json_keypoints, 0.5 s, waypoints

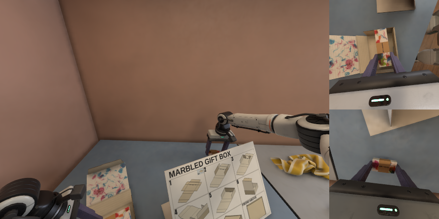R 562 -489 70, 10 -4 -99, 35 94 0, 84. L 395 124 83, 5 -37 -93, -99 -13 0, 44. Base. Camera 158 -29 583, 88 -29 -39, -31 -95 0
{"right": {"points": [549.7, -484.9, 189.4, 543.7, -538.0, 70.0, 579.8, -440.4, 70.1]}, "left": {"points": [389.9, 168.5, 194.7, 363.6, 120.3, 83.3, 427.3, 128.7, 83.2]}, "base": [0.0, 0.0, 0.000]}

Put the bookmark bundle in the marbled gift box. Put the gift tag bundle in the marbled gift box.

{"right": {"points": [549.7, -484.8, 190.3, 545.7, -532.7, 70.9, 577.9, -445.4, 71.0]}, "left": {"points": [387.6, 168.1, 192.6, 366.6, 120.5, 81.3, 419.2, 126.7, 81.3]}, "base": [0.1, 0.0, 0.000]}
